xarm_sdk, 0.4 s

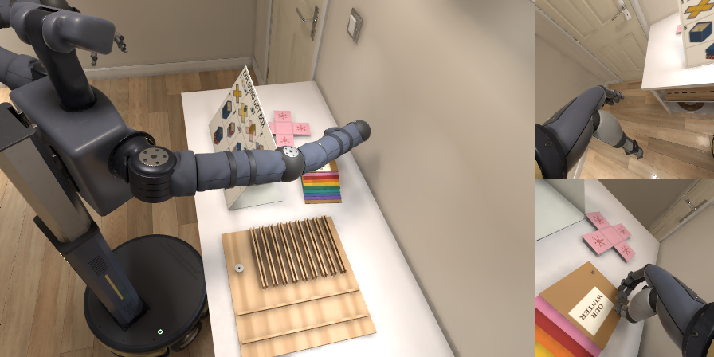R 692 -343 59, 0 0 -100, 51 86 0, 23, tips 15 27 124, 24 66 126, 6 65 125, -10 40 66, -21 39 59. L 317 374 282, 0 0 -100, -100 0 0, 96, tips 15 12 123, 21 -106 124, 4 -106 125, -13 -107 122, -28 -104 102. Base. Camera -169 -729 1002, 50 38 -78, 66 -75 6
right.set_servo_cartesian([692.1, -342.8, 58.7, 180.0, 0.0, 149.4])
right.set_gripper_position(203)
right.move_thumb(14.9, 27.3, 124.3)
right.move_index(23.9, 65.7, 125.7)
right.move_middle(6.4, 64.9, 125.2)
right.move_ring(-10.0, 40.0, 66.2)
right.move_little(-20.9, 38.7, 59.5)
left.set_servo_cartesian([317.2, 374.2, 282.1, 180.0, 0.0, -90.0])
left.set_gripper_position(850)
left.move_thumb(15.0, 12.0, 123.1)
left.move_index(21.1, -105.6, 124.2)
left.move_middle(4.0, -106.2, 125.3)
left.move_ring(-12.6, -106.9, 121.5)
left.move_little(-28.1, -104.4, 102.2)
base.move(0.0, 0.0, 0.0)

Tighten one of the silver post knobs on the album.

right.set_servo_cartesian([691.9, -343.4, 58.5, 180.0, 0.0, 147.9])
right.set_gripper_position(162)
right.move_thumb(14.9, 32.2, 123.5)
right.move_index(23.4, 65.8, 125.2)
right.move_middle(6.4, 61.6, 124.5)
right.move_ring(-10.0, 40.1, 65.8)
right.move_little(-20.7, 38.6, 59.4)
left.set_servo_cartesian([316.9, 374.0, 282.2, 180.0, 0.0, -90.0])
base.move(0.0, -0.2, 0.0)
